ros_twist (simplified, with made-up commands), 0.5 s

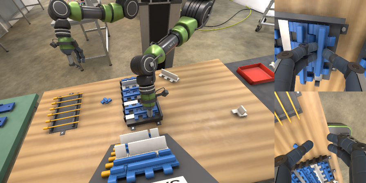R 328 -382 193, -9 -1 -100, -99 -13 9, 27, tips 0 -22 145, 12 21 146, -12 21 146. L 488 -2 62, -8 -5 -100, 93 35 -9, 6, tips 0 11 144, 12 -12 146, -12 -12 146. Base. Camera 791 58 576, -61 -20 -77, -19 98 -10

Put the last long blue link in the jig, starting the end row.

right_twist: {linear: {x: 0.000, y: 0.000, z: 0.000}, angular: {x: 0.00, y: 0.00, z: 0.00}}
right_gripper: {position: 0.026}
right_thumb: {thumb_x: 0.000, thumb_y: 0.000, thumb_z: 0.000}
right_index: {index_x: 0.000, index_y: 0.000, index_z: 0.000}
right_middle: {middle_x: 0.000, middle_y: 0.000, middle_z: 0.000}
left_twist: {linear: {x: 0.000, y: 0.000, z: -0.004}, angular: {x: 0.00, y: 0.00, z: 0.00}}
left_gripper: {position: 0.008}
left_thumb: {thumb_x: 0.000, thumb_y: 0.040, thumb_z: 0.019}
left_index: {index_x: 0.000, index_y: -0.033, index_z: 0.014}
left_middle: {middle_x: 0.000, middle_y: -0.034, middle_z: 0.014}
cmd_vel: {linear: {x: 0.000, y: 0.000}, angular: {z: 0.000}}
